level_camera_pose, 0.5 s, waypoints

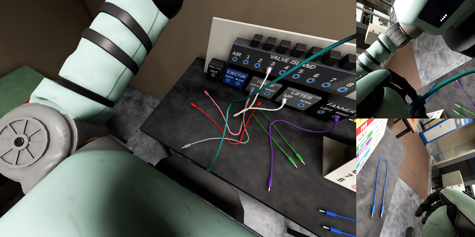R 461 273 30, -30 94 -17, 50 0 -86, 12, tips 15 22 90, 14 57 92, 5 37 62. L 262 97 179, 37 92 13, 0 -14 99, 3, tips 16 -27 90, 16 -47 91, 6 -38 53. Base. Head 30 56. Camera 536, -4 87 49, 100 5 0
R615568257470594483550500414012t500500500i500500500m500500500 L565524295537592513500486599003t500500500i500500500m500500500 B500500500 E500500

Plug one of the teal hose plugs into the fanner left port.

R615568257471594483550500414012t500500501i500500499 L565520294537592515497485599000t502485492i503515490
